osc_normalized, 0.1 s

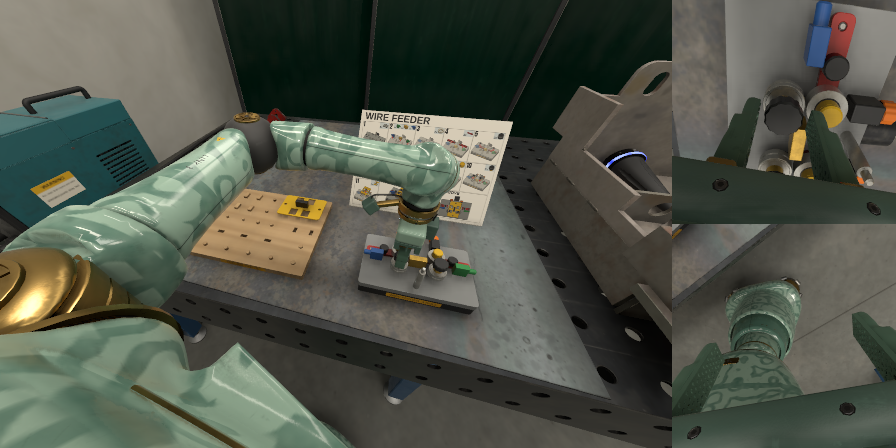R 335 -195 332, 0 0 -100, 0 -100 0, 110. L 482 105 104, 0 0 -100, 97 26 0, 40. Base. Head 35 44. Camera 145 47 497, 59 41 -70, 57 -82 0

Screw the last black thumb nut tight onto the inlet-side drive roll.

[0.000, 0.000, 0.000, 0.000, 0.000, 0.000, -1.00, -0.005, -0.002, 0.003, 0.002, -0.005, 0.021, 0.38, 0.000, 0.000, 0.000, 0.000, 0.000]
